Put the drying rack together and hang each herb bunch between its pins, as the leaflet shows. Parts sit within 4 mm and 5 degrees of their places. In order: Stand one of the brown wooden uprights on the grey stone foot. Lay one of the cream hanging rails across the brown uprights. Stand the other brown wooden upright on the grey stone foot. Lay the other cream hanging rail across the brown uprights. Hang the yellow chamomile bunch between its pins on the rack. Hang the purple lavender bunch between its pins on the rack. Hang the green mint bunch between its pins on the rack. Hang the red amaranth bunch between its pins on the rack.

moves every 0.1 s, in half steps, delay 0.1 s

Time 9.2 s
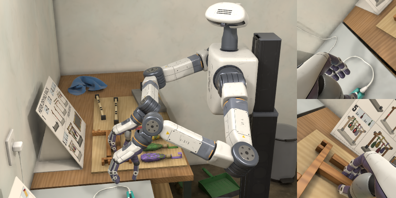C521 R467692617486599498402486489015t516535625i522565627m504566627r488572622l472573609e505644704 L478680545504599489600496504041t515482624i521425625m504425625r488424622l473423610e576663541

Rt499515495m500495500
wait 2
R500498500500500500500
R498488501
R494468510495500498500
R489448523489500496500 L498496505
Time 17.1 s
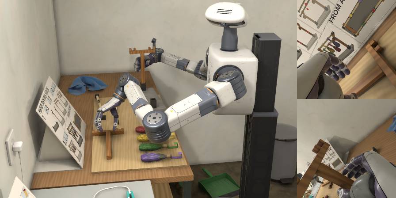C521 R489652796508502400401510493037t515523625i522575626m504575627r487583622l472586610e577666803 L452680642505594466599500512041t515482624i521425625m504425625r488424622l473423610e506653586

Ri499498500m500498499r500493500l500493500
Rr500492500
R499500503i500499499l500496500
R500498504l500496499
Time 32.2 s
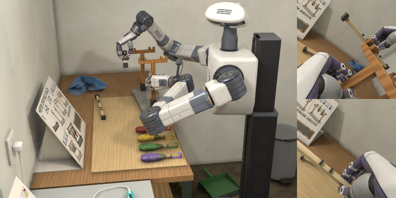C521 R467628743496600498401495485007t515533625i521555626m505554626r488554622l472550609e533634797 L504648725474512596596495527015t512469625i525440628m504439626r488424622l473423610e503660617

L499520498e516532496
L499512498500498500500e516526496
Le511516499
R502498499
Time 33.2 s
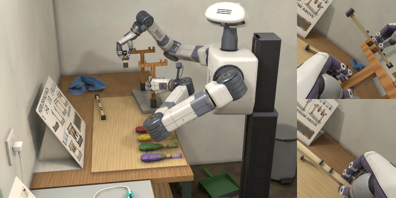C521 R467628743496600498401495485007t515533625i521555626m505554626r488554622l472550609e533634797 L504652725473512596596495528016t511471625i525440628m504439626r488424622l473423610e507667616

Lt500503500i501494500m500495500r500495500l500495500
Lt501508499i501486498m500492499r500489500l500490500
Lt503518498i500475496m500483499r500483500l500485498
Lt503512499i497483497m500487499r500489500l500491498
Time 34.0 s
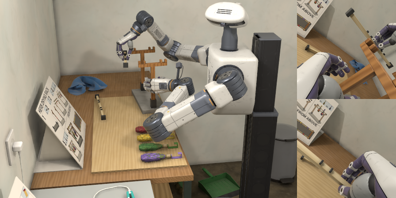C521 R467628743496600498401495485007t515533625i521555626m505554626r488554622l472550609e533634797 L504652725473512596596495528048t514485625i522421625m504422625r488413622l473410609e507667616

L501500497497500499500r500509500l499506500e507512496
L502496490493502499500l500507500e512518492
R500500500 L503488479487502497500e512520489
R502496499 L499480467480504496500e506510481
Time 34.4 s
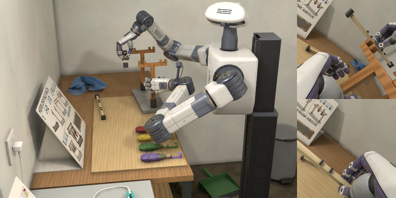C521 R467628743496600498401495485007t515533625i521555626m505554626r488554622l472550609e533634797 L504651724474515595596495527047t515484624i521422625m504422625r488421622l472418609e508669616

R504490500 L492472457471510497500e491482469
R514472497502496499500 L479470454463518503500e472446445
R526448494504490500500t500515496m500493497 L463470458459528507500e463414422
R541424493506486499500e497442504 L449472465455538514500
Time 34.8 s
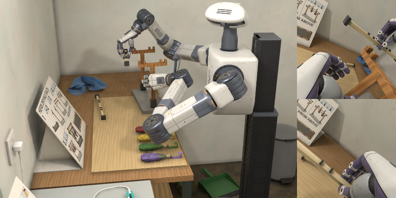C521 R468625743496600499402496483007t515533625i521555626m505554626r488554622l472550609e533633797 L502647716482534592598500520047t515484624i521422625m504422625r488421622l472419609e507666609

R556410496506484499500 L438474471455544514500
R570418510506486499500 L439478473456546515500
R578442526504488498500e561436536 L445482472457546517500
R586480546504492498500e610450563 L460496464460546518500
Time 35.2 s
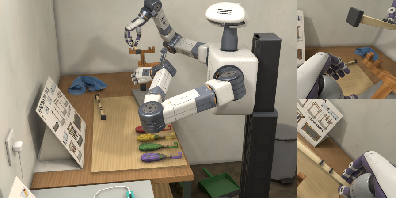C521 R480609744496600503404497473007t515532625i521555626m504554626r488553621l472550609e533623797 L491643709502560580599511489047t515484624i521422625m504422625r488422622l472419609e502645592

R599514567e638484569 L481512454461546520500
R601538572499498498500 L501528439464548522500
R592550568 L515540427465548524500
R573548555 L520548420466550526500
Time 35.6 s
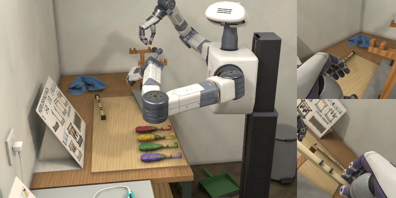C521 R498612756496600504404497470007t515532625i521555626m504554626r488553621l472550609e557618810 L489647699515580559588517455047t515484624i521422625m504422625r488422622l472419609e505630579

R554540540 L525550420466552526500
R531528527 L526548422466552526500
R513518512 L527548424466552526500
R502508504 L525548425466552526500
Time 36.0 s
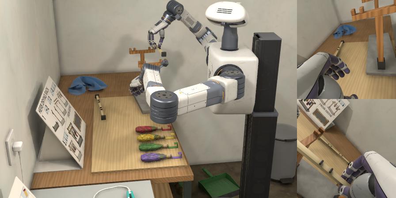C521 R508619764497600503405498470007t515532625i521555626m504554626r488553621l472550609e581620814 L494657682515593533563517424047t515484624i521422625m504422625r488422622l472419609e512624566

L524550423464554527500
L522546428468550525500
R500500500 L520544438472542521500
L518538451477534516500
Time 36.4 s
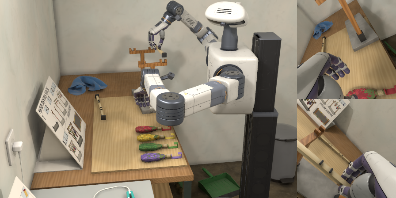C521 R508620764497600503405498470007t515532625i521555626m504554626r488553621l472550609e583620814 L499667667505600508532506405047t515484624i521422625m504422625r488422622l472419609e517623560

L512526467484522513500
L507514483492514506500
L504506494496506502500
hold
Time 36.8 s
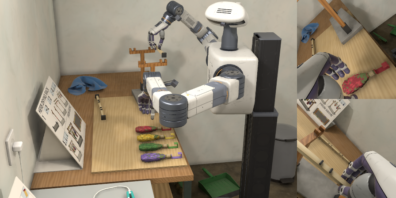C521 R508620764497600503404498470007t515532625i521555626m504554626r488553621l472550609e583620814 L501672660499600498517498402047t515484624i521422625m504422625r488422622l472419609e520624557

hold
hold
R500506500502500499500
R500512500501500497500
R500518500
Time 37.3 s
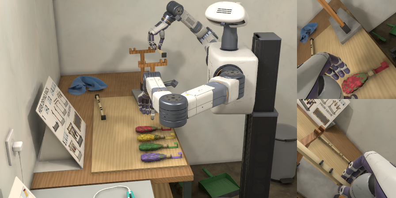C521 R508621764497600504404499470007t515532625i521555626m504554626r488553621l472550609e583620814 L501672660499600497517498402047t515484624i521422625m504422625r488422622l472419609e520624557

R502522499501500497500
R502524499
R500524500
R497520499
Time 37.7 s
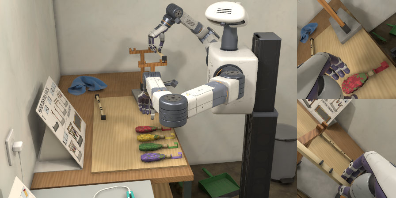C521 R508625764499600504404500470007t515532625i521555626m504554626r488553621l472550609e585620814 L501672660499600497517498402047t515484624i521422625m504422625r488422622l472419609e520624557

R499518498
R499516498
R500512500
hold
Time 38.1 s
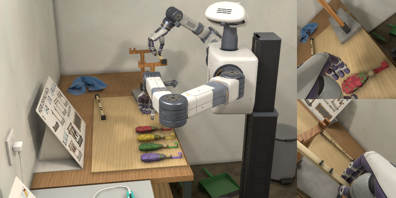C521 R508628763499600504404500470007t515532625i521555626m504554626r488553621l472550609e588619814 L501672660499600497517498402047t515484624i521422625m504422625r488422622l472419609e520624557

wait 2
Rt500508498i500496499m500497499
Rt500499500i500499500m500499500r500499500
Rt500498500i500502500m500502500r500502500l500502500
Rt500496500i500504500m500504500r500505500l500505500
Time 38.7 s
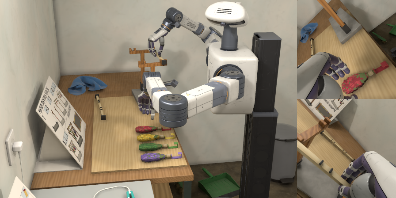C521 R508629764499600504404500470009t515531625i521555626m504554626r488553621l472550609e589619814 L501672660499600497517498402047t515484624i521422625m504422625r488422622l472419609e520624557

Rt500492499i500512499m500513499r500513500l500515500
Rt500487499i500515500m500518500r500517500l499520501
Rt500492500i500513500r500514500l500515501
Rt500497500r500509500l500510500
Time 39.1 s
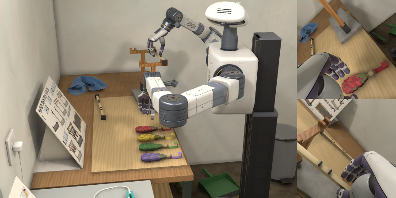C521 R508629764499600504404500470028t515523625i521566625m504566625r488565621l472564609e589619814 L501672660499600497517498402047t515484624i521422625m504422625r488422622l472419609e520624557

Rl501506499
hold
hold
hold
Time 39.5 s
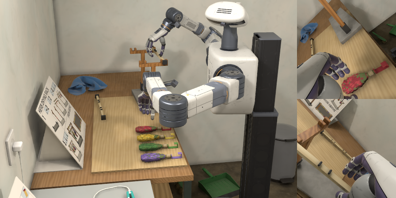C521 R508629764499600504404500470038t515520625i521573626m504574626r488574622l472575609e589619814 L501672660499600497517498402047t515484624i521422625m504422625r488422622l472419609e520624557

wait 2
R500494500
R501484497
R498474487
R495466469501502502500
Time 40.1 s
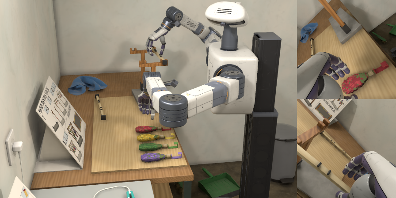C521 R508627763499600504404500471038t515520625i521573626m504574626r488574622l472575609e588619814 L501672660499600497517498402047t515484624i521422625m504422625r488422622l472419609e520624557

R491466446
R487474421504504503500
R483480399506506504500
R479484383507506505500e333484454
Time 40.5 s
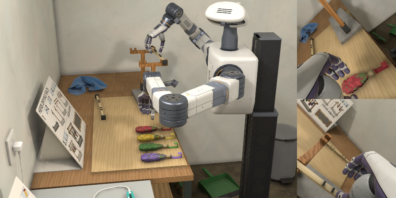C521 R506621749497600507404499473038t515520625i521573626m504574626r488574621l472575609e563621812 L501672661499600497517497402047t515484624i521422625m504422625r488422622l472419609e520624557

R477490375506506504500e352454442
R478494372506506504500e383422436
R481496382506508504500e411406435
R483494396504506504500e431412434
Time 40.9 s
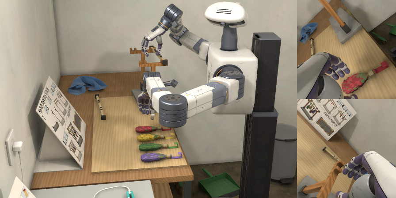C521 R502619727495599511403497477038t515520625i521573626m504574626r488574621l472575609e542613803 L501672660499600497517497402047t515484624i521422625m504422625r488422622l472419609e520624557

R487494421504504503500e449436443 L500500500
R489496447502502504500e468460458
R492498471e484478477
hold
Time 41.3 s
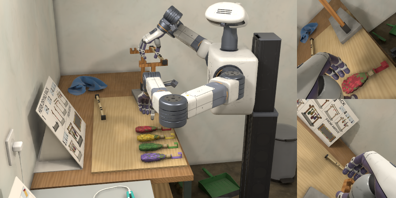C521 R499618712493599514402496480038t515520625i521573626m504574626r488574622l472575609e530598790 L500672660499600497517498402047t515484624i521422625m504422625r488422622l472419609e520624557

hold
hold
hold
hold
R500494500e499492498 L500494500e500488500
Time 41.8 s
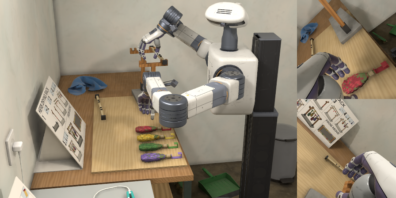C521 R499618712493599514402495480038t515520625i521573626m504574626r488574622l472575609e530597790 L501672660499600497517498402047t515484624i521422625m504422625r488422622l472419609e520624557

R500482500e499482498 L500482500e500478500
R500470500e499468498 L500470500e500466500
R502460499e500458500 L500460500e500460500
R502448499e499448498 L500448500e500450500
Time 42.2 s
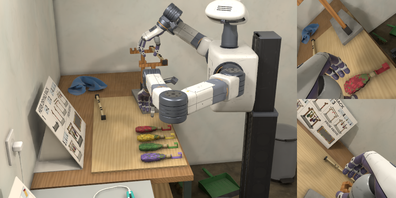C521 R499614712493599514402495480038t515520625i521573626m504574626r488574622l472575609e530594790 L501667660499600497517498402047t515484624i521422625m504422625r488422622l472419609e520620557

R500440500e501444497 L500440500e500444500
R500438500e501444497 L500438500e500444500
R500444500e499448498 L500444500e500448500
R500450500e499452498 L500452500e500452500
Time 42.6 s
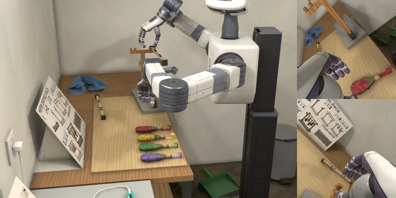C521 R499602712493599514402496480038t515520625i521573626m504574626r488574621l472575609e530584790 L501656660499600497517498402047t515484624i521422625m504422625r488422622l472419609e520610557

R498454501e500454500 L500456500e500454500
R500454500e500452500 L500454500e500454500
R500452500e500450500 L500450500e500452500
R500452500e500452500 L502452499e500452500
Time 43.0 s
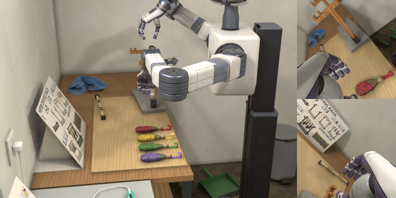C521 R499593712493599513402496480038t515520625i521573626m504574626r488574621l472575609e530574790 L500646660499600497517498402047t515484624i521422625m504422625r488422622l472419609e520600557

R500452500e500452500 L500452500e500450500
R500452500e500452500 L500454500e500452500
R500452500e500452500 L500452500e500452500
R500452500e500452500 L500452500e500452500
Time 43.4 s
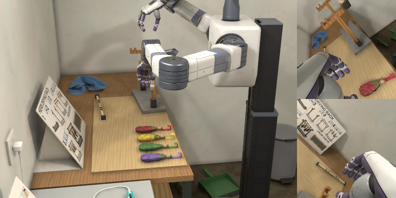C521 R499583712493599513402495480038t515520625i521573626m504574626r488574622l472575609e530565790 L501637660499600497517498402047t515484624i521422625m504422625r488422622l472419609e520591557

R500456500e500454500 L500454500e500454500
R500462500e500456500 L500460500e500456500
R500472500e501464502 L500472500e500464500
R500486500 L500486500
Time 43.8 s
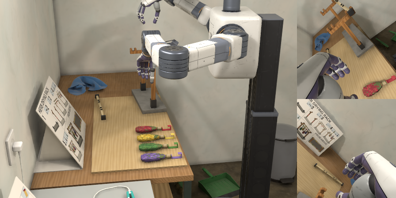C521 R499575712493599514402495480038t515520625i521573626m504574626r488574621l472575609e530555790 L501628660499600497517498402047t515484624i521422625m504422625r488422622l472419609e520581557

L500496500
hold
hold
hold
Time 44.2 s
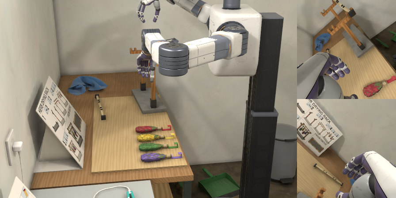C521 R499574712493599513402496480038t515520625i521573626m504574626r488574622l472575609e530553790 L501627660499600497517498402047t515484624i521422625m504422625r488422622l472419609e520579557

R499508494503504501500t500503500i500498500m500497500r500498500l500498500e498484492
R498524483508510503500e492472479
R492546466513516504500e477456455
R486568455517520507500e469442435
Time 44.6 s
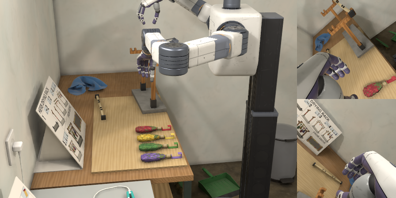C521 R499577710492598517401495484034t515522625i521571626m504571626r488572621l472574609e530550789 L501627661499600497517498402047t515484624i521422625m504422625r488422622l472419609e520579557

R473588460515520508500e464454433
R462604479513516507500e459494449
R445608507503508505500e469542491
R433608532495500503500e488572530
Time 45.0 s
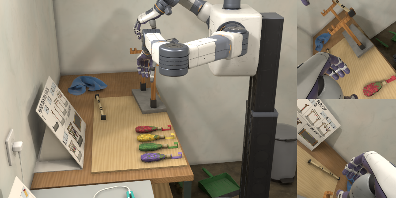C521 R492597704490596528400491495033t515523625i521571626m504571626r488572621l472574609e521546776 L501627660499600498517498402047t515484624i521422625m504422625r488422622l472419609e520579557

R425610547489494501500e506592557
R424610549487492502500e515598562
R426610549487492502500e523594560
R428610548487492502500e530578550
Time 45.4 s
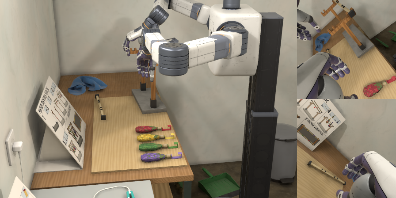C521 R478617712489597521401491493033t515523625i521571626m504571626r488572621l472574609e522559784 L501627661499600497517498402047t515484624i521422625m504422625r488422622l472419609e520579557

R427610550487492502500
R424608554487492502500
R419606557487492500500
R414608557488492499500e511550512
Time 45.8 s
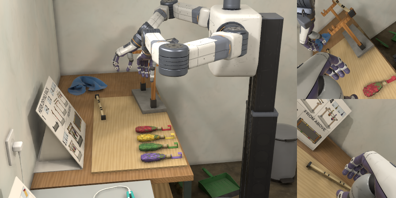C521 R464638721489599513401490488033t515523625i521571626m504571626r488572621l472574609e527574792 L501627660499600497517498402047t515484624i521422625m504422625r488422622l472419609e520579557

R416606551489492496500e496542497 Le499502498
R414608548490492494500e487540487
R415608550489492492500e477540476
R420604554492492493500e470538468
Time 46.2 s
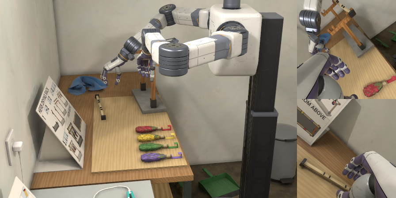C521 R445663731494600504402494482033t515523625i521571626m504571626r488572621l472574609e525584791 L501627660499600497517498402047t515484624i521422625m504422625r488422622l472419609e520579557

R427594550492494493500e469534464
R437576539493496495500
R454552523496496497500
R469532514497498499500
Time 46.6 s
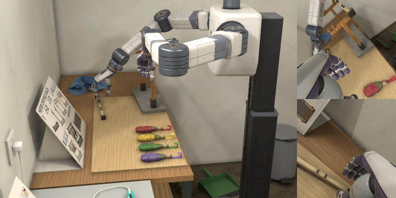C521 R433679739499600500402499479033t515523625i521571626m504571626r488572621l472574609e519590783 L500627660499600497517498402047t515484624i521422625m504422625r488422622l472419609e520579557

R486514507
hold
R498500501
hold
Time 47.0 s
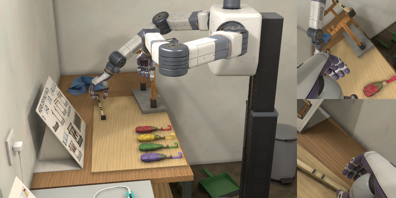C521 R432681739499600499402498479033t515523625i521571626m504571626r488572621l472574609e518592782 L501627660499600497517498402047t515484624i521422625m504422625r488422622l472419609e520579557

hold
R499510498
R499524498
R500540496
R499546494502500499500
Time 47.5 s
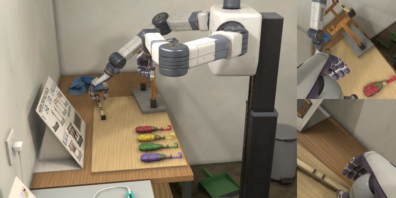C521 R431683739498600499402498478033t515523625i521571626m504571626r488572621l472574609e517593781 L501627660499600497517498402047t515484624i521422625m504422625r488422622l472419609e520579557

R499544494
R498534496
R500524500
R500514500
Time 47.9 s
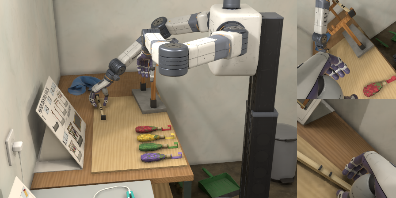C521 R431691738499600500402499478033t515523625i521571626m504571626r488572621l472574609e516598778 L501627660499600497517498402047t515484624i521422625m504422625r488422622l472419609e520579557

hold
hold
hold
Rt500506500i500494500m500494500r500495500l500494500
R500500500
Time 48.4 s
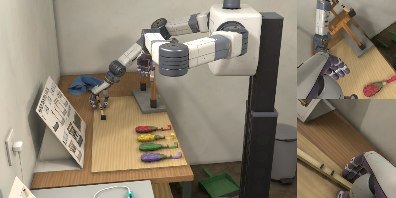C521 R431693738499600500402499478033t515523625i521571626m504570626r488572621l472573609e516600777 L501627660499600497517498402047t515484624i521422625m504422625r488422622l472419609e520579557

Ri500493500m500494500r500495500l500495500e496494497
Rt500505500i500493500m500494500r500495500l500495500
Rt500505500i500494500m500494500r500495500l500495500
Rt500505499i500493499m500493499r500495500l500495500
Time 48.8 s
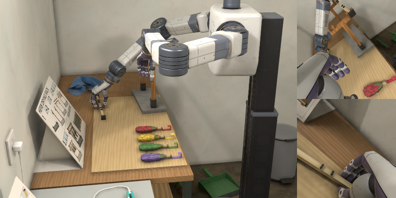C521 R431693738499600500402499479017t515530625i521562626m504562626r488565622l472566609e516599776 L501627660499600497517498402047t515484624i521422625m504422625r488422622l472419609e520579557

Rt499505499i500493499m500493499r500495500l500495500
Rt499505500i500494500m500494500r500495500l500495500
Rt500503499i500499499m500499499r500491500l500492500
Rt501509497i500497498m500499498
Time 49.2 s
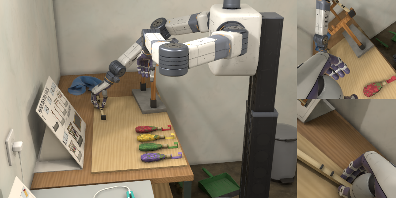C521 R431693738499600500402499478009t515532625i521556626m504556626r488557622l472558609e515599776 L501627660499600497517498402047t515484624i521422625m504422625r488422622l472419609e520579557

Rt502514495i500495497m500498498
Rt502515495r500497499
Ri499493498m500497499
Rt500514496r500497499
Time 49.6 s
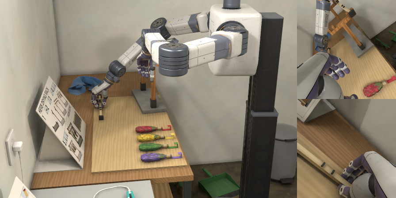C521 R431693738499600500402499478008t516534624i521557625m504557625r487555622l472554609e516599776 L501627660499600497517498402047t515484624i521422625m504422625r488422622l472419609e520579557

hold
hold
hold
R498492501
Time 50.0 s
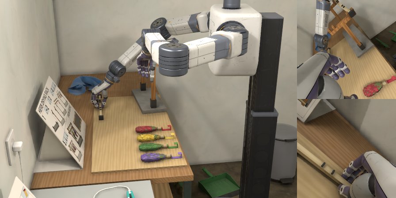C521 R431693738499600500402499478007t516534624i521557625m504556625r487555622l472554609e516599776 L501627660499600497517498402047t515484624i521422625m504422625r488422622l472419609e520579557

R498480501
R504458503
R511440504500498500500i500491497r501497499
R526418507
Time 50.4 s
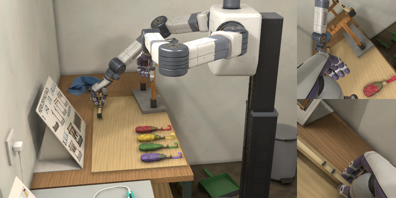C521 R432688738499600500402499478007t516535624i520557626m504556625r487554622l472554609e516597778 L500627660499600497517498402047t515484624i521422625m504422625r488422622l472419609e520579557

R540408509e533440553
R547404508502498499500
R545412504501496497500
R534434505
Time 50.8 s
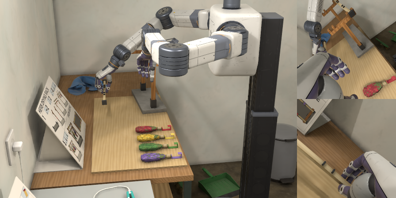C521 R440668740499600501403499477007t516535624i521557626m504556625r488554622l472554609e524584790 L501627660499600497517498402047t515484624i521422625m504422625r488422622l472419609e520579557

R521456507
R512480505
R504492503
Rt499513495r500497498
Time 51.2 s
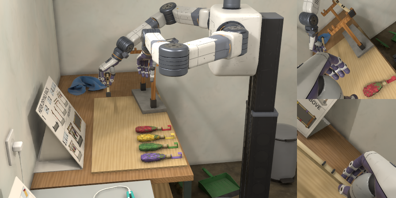C521 R443662741499600501403500476007t516535624i521557626m504556625r488554622l472554609e527581793 L501627660499600497517498402047t515484624i521422625m504422625r488422622l472419609e520579557

hold
hold
R506492504
R514480506500498500500
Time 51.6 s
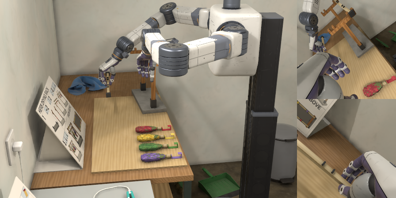C521 R443662741500600501403500476007t516534624i521557626m504556625r487553621l472554609e527581793 L501627660499600497517498402047t515484624i521422625m504422625r488422622l472419609e520579557

R527456513501498502500
R541434520501496502500e547468535
R553412525501496502500e561460541
R563402527501496502500e574462544
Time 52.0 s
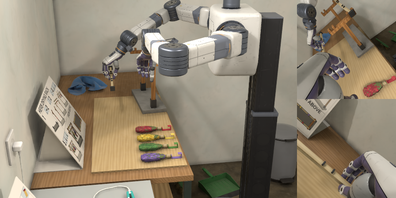C521 R449652744498600501403499474007t516534624i521557626m504556625r487553621l472554609e533577798 L500627660499600497517498402047t515484624i521422625m504422625r488422622l472419609e520579557

R568396524500494500500e582470544
R568396524500494500500t498513496m500499500r500498499e582478539
R572400522500494500500
R576414522498494501500
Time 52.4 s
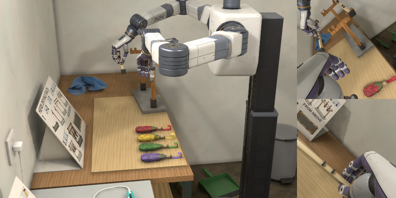C521 R462632749497600501404497471007t516534624i521557626m504556625r487553622l472554609e549571807 L501627660499600497517498402047t515484624i521422625m504422625r488422622l472419609e520579557

R581432524497494499500
R581448527495494498500
R570472523495494498500
R552488519
